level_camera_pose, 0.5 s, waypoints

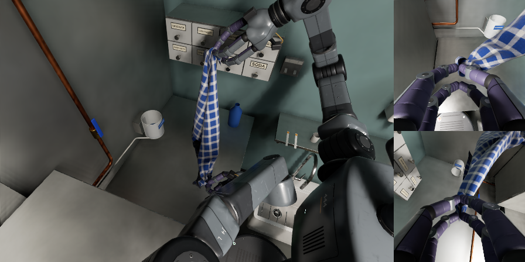R 85 334 597, -65 71 26, -13 24 -96, 0, tips 22 -5 177, 22 8 178, -22 9 176, -22 -10 177. L 76 737 326, -66 67 33, 44 0 90, 0, tips 22 7 177, 22 -11 177, -22 -6 176, -22 6 176. Camera 1078, 1 77 64, 100 -1 0
R521583399435571526487524404000t500500500i500500500m500500500r500500500 L519684331434567533544500590000t500500500i500500500m500500500r500500500

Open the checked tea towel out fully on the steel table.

R538588422448570548507560420000t500527484i500460475m500464479r500537478 L512637323430570516520497598000t500472484i500540476m500534478r500466478
